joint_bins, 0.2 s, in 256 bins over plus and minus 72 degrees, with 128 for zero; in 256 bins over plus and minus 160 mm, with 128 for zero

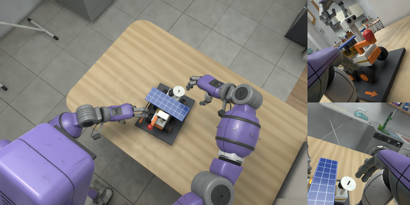R joints 110 22 -64 42 111 -81 -51, 638 -92 226, -13 20 -97, 32 94 14, 58, tips 15 12 125, 23 85 126, 6 85 125, -10 40 65. L joints 27 30 -17 125 41 -51 -9, 466 82 58, 33 -28 -90, -69 58 -43, 96, tips 15 12 123, 24 -101 126, 6 -106 126, -10 -40 67. Torso joints 430. Base. Camera 271 -150 1058, 28 19 -94, 58 -82 0

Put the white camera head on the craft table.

129 130 126 145 127 128 132 155 128 128 128 129 127 128 128 129 128 128 128 128 128 128 128 128 128 128 128 255 128 128 128 128 128 128 128 128 128 128 128 128 128 128 128 128
